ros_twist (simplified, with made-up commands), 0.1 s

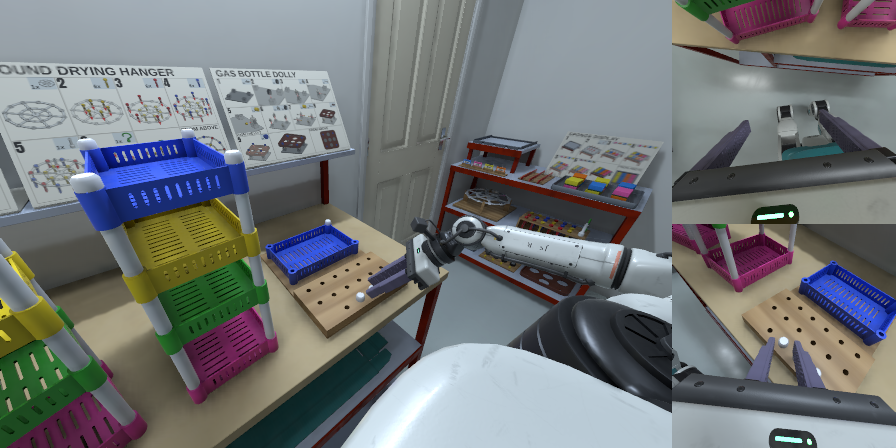R 346 -486 83, 63 32 -71, 45 -89 0, 34. L 281 117 232, 0 0 -100, 0 -100 0, 128. Base. Head -51 30. Camera 127 -70 530, 55 -67 -50, -77 -63 0

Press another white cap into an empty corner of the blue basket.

right_twist: {linear: {x: 0.076, y: 0.033, z: -0.089}, angular: {x: 0.00, y: 0.00, z: 0.00}}
right_gripper: {position: 0.034}
left_twist: {linear: {x: 0.000, y: 0.000, z: 0.000}, angular: {x: 0.00, y: 0.00, z: 0.00}}
left_gripper: {position: 0.128}
cmd_vel: {linear: {x: 0.000, y: 0.000}, angular: {z: 0.00}}
head: {pan: 0.00, tilt: 0.00}
